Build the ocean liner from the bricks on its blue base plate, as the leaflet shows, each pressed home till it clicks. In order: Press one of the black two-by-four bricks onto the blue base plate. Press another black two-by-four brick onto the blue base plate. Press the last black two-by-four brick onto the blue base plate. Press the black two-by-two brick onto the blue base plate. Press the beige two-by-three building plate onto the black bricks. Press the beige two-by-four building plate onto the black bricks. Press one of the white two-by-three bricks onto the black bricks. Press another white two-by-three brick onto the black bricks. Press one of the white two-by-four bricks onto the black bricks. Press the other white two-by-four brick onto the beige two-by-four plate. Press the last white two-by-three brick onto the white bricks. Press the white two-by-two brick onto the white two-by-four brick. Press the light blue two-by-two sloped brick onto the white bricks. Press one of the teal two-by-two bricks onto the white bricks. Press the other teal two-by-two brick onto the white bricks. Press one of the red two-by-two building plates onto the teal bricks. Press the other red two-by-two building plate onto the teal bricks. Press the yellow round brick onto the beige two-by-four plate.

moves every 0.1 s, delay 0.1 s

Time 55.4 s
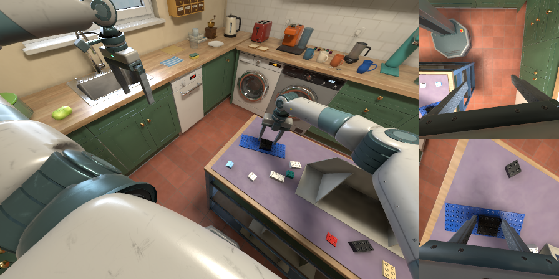C551 R581658376499600500594500467073e606569297 L427584375500600500414500550128e363521319

hold
hold
hold
R501501498
R501502498
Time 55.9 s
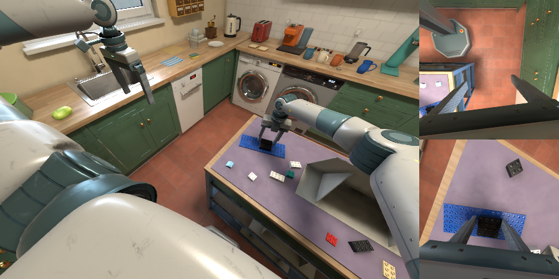C551 R581660377499600500594500467073e605571297 L427584375500600500414500550128e363521319

hold
hold
hold
R500499498500500500460
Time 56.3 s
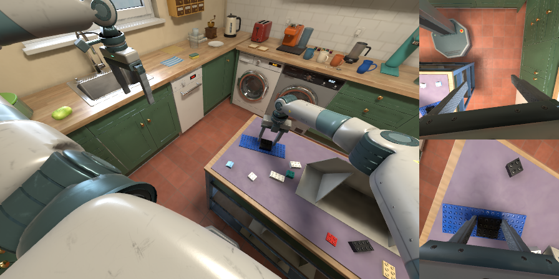C551 R581660376499600500594500467073e605571297 L427584375500600500414500550128e363521319

R500499498500500500460
R500499498500500500460
R500499498501500500490
R500499498501500500490
R501499498500500500490
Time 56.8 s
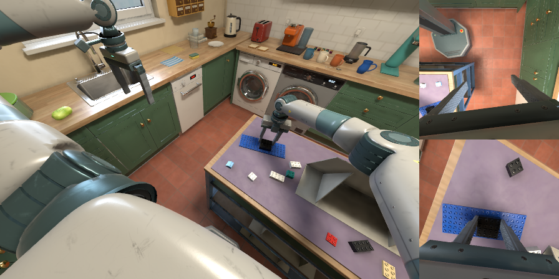C551 R581660376499600500594500467062e605571297 L427584375500600500414500550128e363521319

hold
R500499499
hold
hold
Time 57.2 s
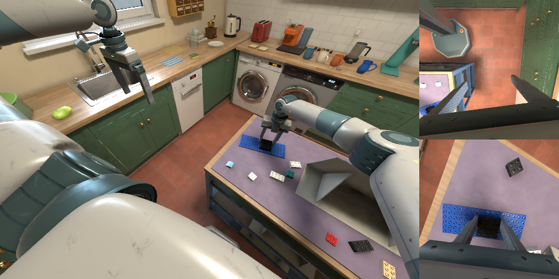C551 R581660376499600500594500467062e605571297 L427584375500600500414500550128e363521319

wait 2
R500502498
R501504498
R501506498
R501508499
hold
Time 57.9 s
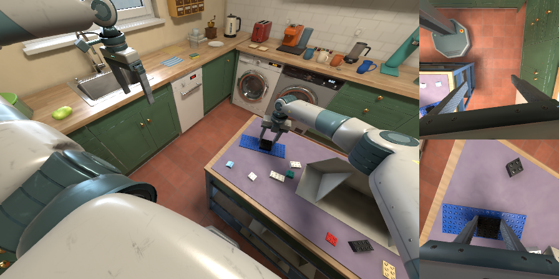C551 R581661377500600500594500467062e605571297 L427584375500600500414500550128e363521320

R501508499
hold
hold
R501510498
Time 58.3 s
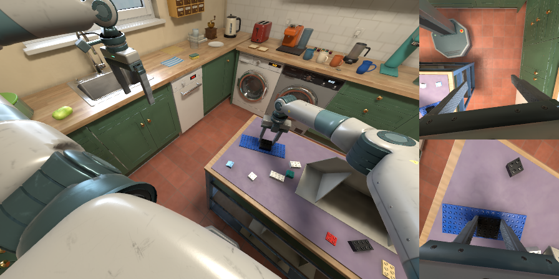C551 R582661377499600500594500467062e605572298 L427584376500600500414500550128e363521320

R500512498
hold
hold
R500513498
R501516498
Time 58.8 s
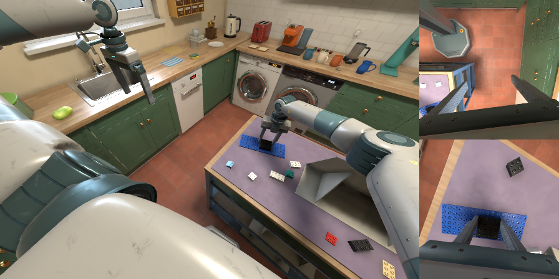C551 R582661377500600500594500467062e605572298 L427584376500600500414500550128e363521320

hold
R501516498500500500500
hold
hold
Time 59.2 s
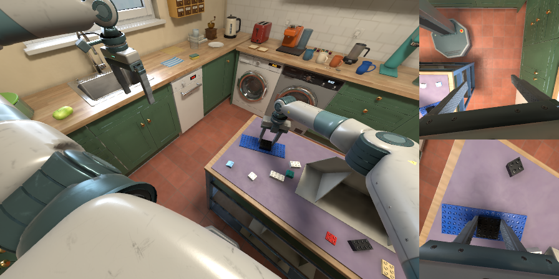C551 R582662378500600501594500467062e605573299 L428584376500600500414500550128e364521321

hold
R501512498
R501508498
R501504497
R501500497
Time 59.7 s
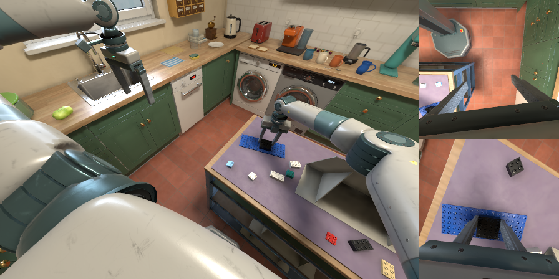C551 R582661378500600501594500467062e605572299 L428584376500600500414500550128e364521321

R501498498
hold
R500497498
hold
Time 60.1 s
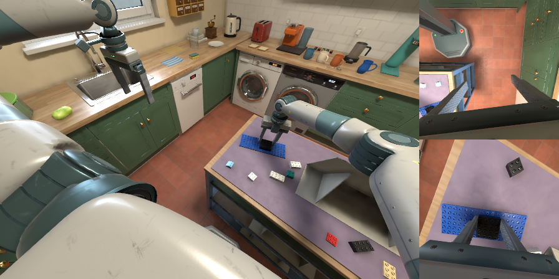C551 R581661376500600500594500467062e605572297 L427584375500600500414500550128e363521319

hold
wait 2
R501500498
R500501498
hold
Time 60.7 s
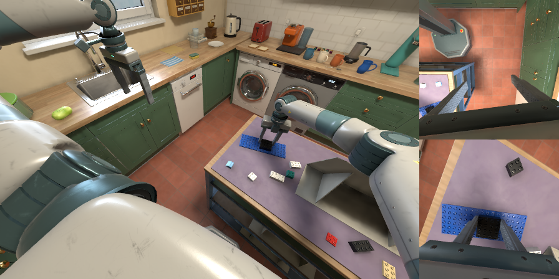C551 R581661376500600500594500467062e605571297 L427584375500600500414500550128e363521319

hold
hold
R500499499500500500516
hold
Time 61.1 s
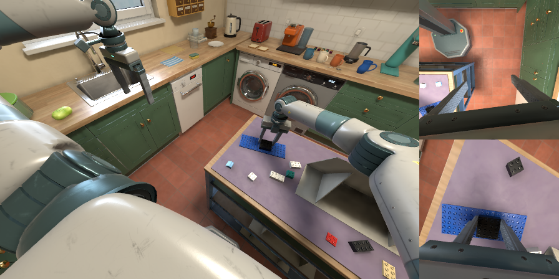C551 R581661376500600500594500467063e605572297 L427584375500600500414500550128e363521319

hold
hold
R501497498
R501494498
R501486498
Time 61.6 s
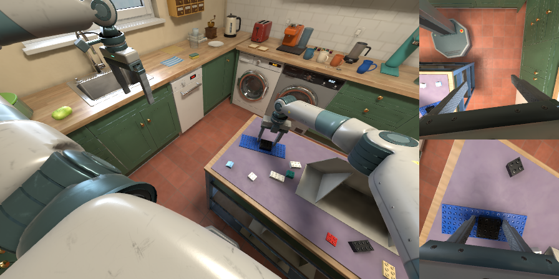C551 R581661376500600500594500467078e605572297 L427584375500600500414500550128e363521319

R501476497
R501474497
R500482498
R500492498
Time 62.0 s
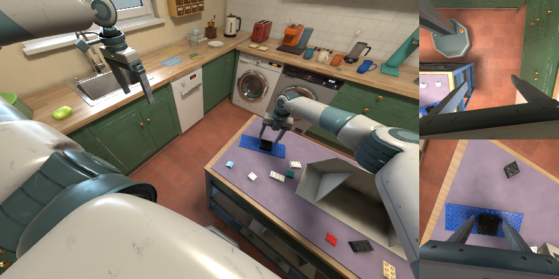C551 R582655376500600500594500467078e607568296 L427584375500600500414500550128e363521319

hold
hold
hold
R496497487500497500500
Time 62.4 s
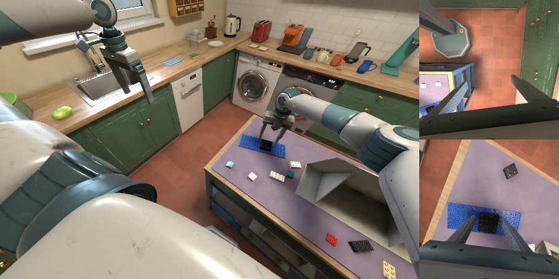C551 R582653376500600500594500467078e608567297 L427584375500600500414500550128e363521319

R492494475500494500500
R485490459500490500500e528488483
R481488448500487500500
R479490440500484500500
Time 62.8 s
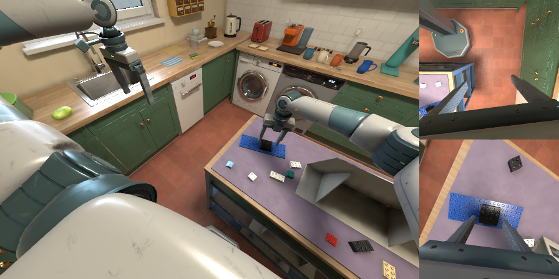C551 R578652368500600500597500474078e613565293 L427585375500600500414500550128e363522319

R481493437500481500500
R484497435499480501500
R486499433499479501500
R488500432499479501500
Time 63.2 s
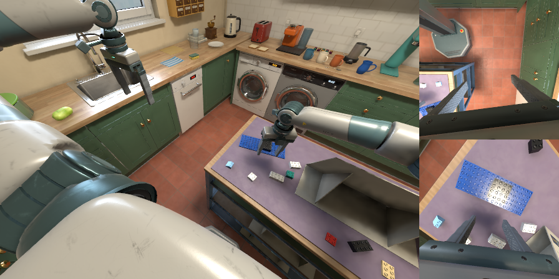C551 R572650347500600501600500495078e625562285 L427585375500600500414500550128e363522320

R489500432499478500500e523496477
R490500433499478500500
R492501434498478500500
R505502435498480501500
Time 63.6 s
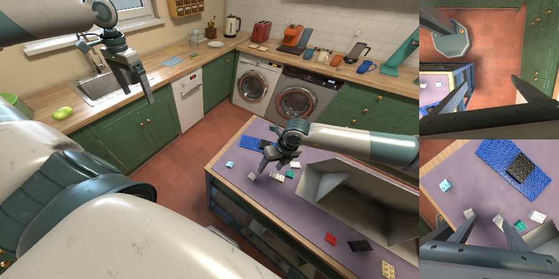C551 R568650325500600501598499521078e634560277 L427585375500600500414500550128e363522320

R519502437499481501500e530497461
R531502439499482501500
R535502440499483500500
R536501442499484500500
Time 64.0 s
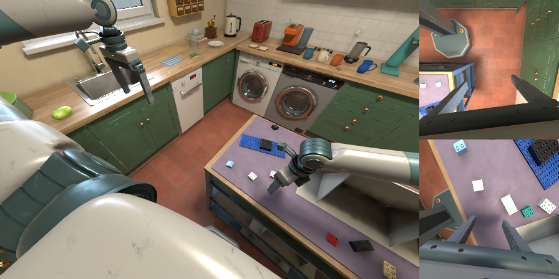C551 R575649304500600501591500542078e643558264 L427584375500600500414500550128e363521320

R537501445499486500500e528494442
R542501450499491500500
R546501455
R550501457e521492429
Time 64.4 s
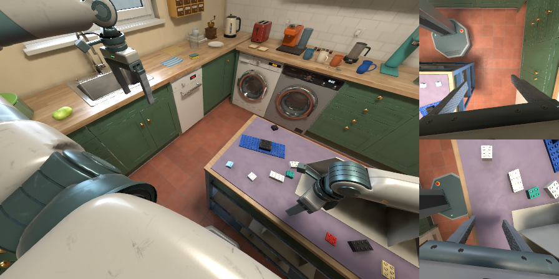C551 R588651287500600500583500555078e654558244 L427585376500600500414500550128e363522320

R551499458
R551498458
R551498458e507492424
R551499457
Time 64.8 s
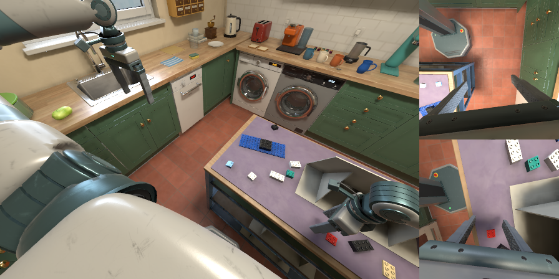C551 R605650273499600500583501555078e660555218 L427584376500600500414500550128e362521320

R552500457
R551501458
R550500459
R550499459500502499500
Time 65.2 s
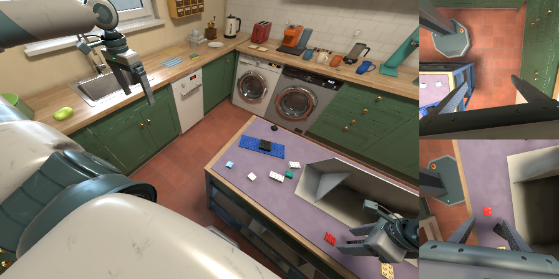C551 R623652259499600500583501555078e660554192 L427586376500600500414500550128e362522321

R551499459500504499500
R552499458500507499500
R552499458500509500500
R552499457500509500500e479505452
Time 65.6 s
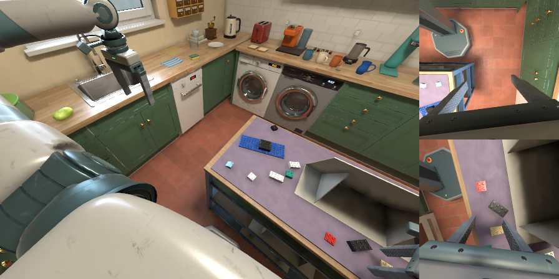C551 R640652245499600500586500551078e655554169 L427585376500600500414500550128e362522321

R553500457500509499500
R553500458500510499500
R552500460500511499500e483504471
R550500463499513499500
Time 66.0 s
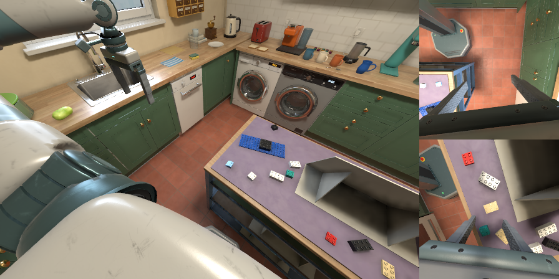C551 R658651231499600501591500541078e647554153 L427584376500600500414500550128e363521321

R548499468499516499500
R546499473499519499500
R544501476500522500500
R542502478500523500500e499503500 Le500499501
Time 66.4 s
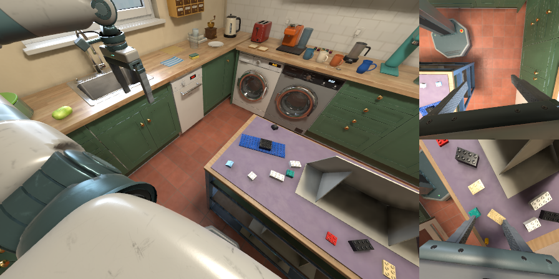C551 R675650221499600500597501523078e644554148 L427583376500600500414500550128e363521321

R542502479500523499500
R540501482500523499500
R539502485500524499500
R536502489500524499500
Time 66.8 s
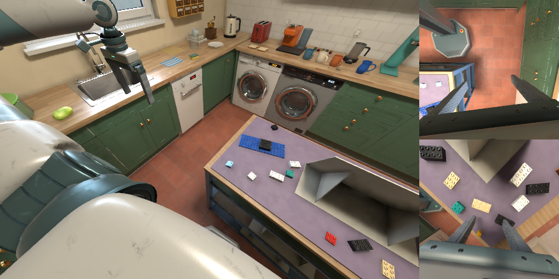C551 R689652214499600501600501495078e644556148 L427584376500600500414500550128e363522321

R535501491499523499500
R528501494499519499500
R521500496500514499500
R512500498500508499500
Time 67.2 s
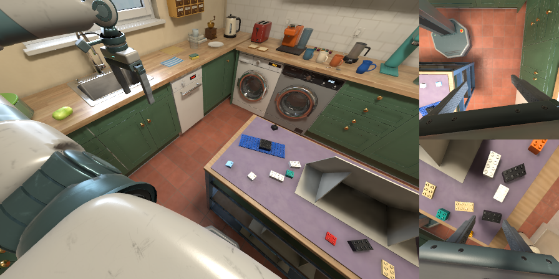C551 R700653212499600500595501470078e647555153 L427584376500600500414500550128e362522321

hold
hold
hold
hold
hold
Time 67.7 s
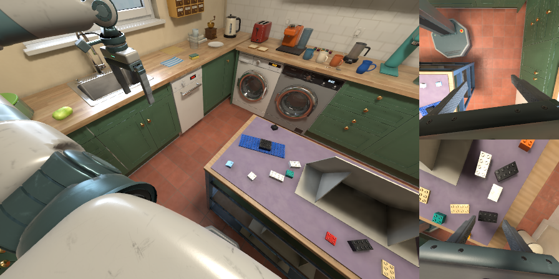C551 R702653212500600500594500465078e648555154 L427584376500600500414500550128e362522321

hold
R498499500
hold
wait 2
R497505499
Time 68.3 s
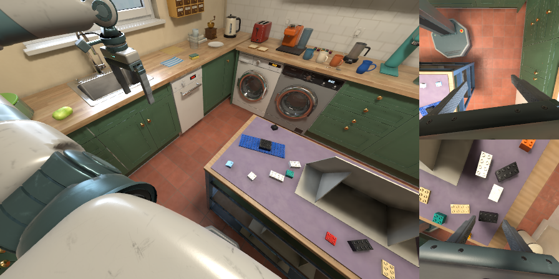C551 R702653212500600500594500466078e648555154 L427584376500600500414500550128e362521321

R496510500
R496517500
R498519501
R499518501
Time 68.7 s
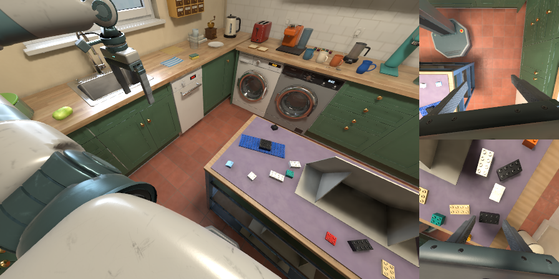C551 R701657212500600500594500466078e648555155 L427584376500600500414500550128e363522321

R498516500
R498510499
R499506499
hold
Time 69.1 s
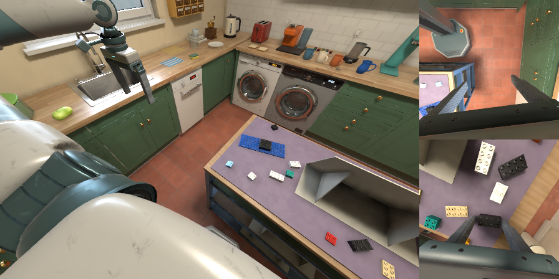C551 R701662212500600500594500466078e649555157 L427584376500600500414500550128e362522321

hold
hold
R499499500500500500460
R499499500500500500460
R499498500500500500460
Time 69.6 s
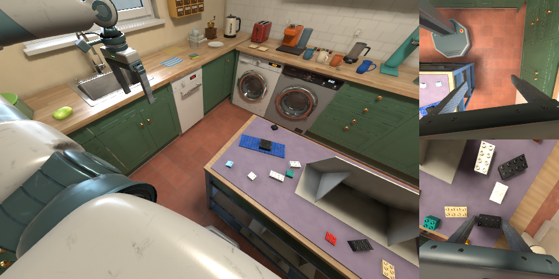C551 R701663212500600500594500466077e649555158 L427584376500600500414500550128e362522321

R499498499500500500490
R499498499500500500490
R499499499500500500490
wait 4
R499487499
R498475499500499500500
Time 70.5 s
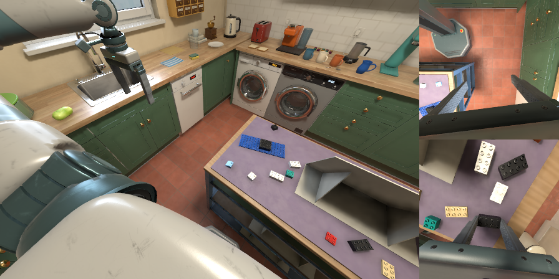C551 R701663212500600500594500466062e649555158 L427584376500600500414500550128e362522321

R494469499500495500500
R488473498500490500500
R483482499500484500500
R480490499500480500500
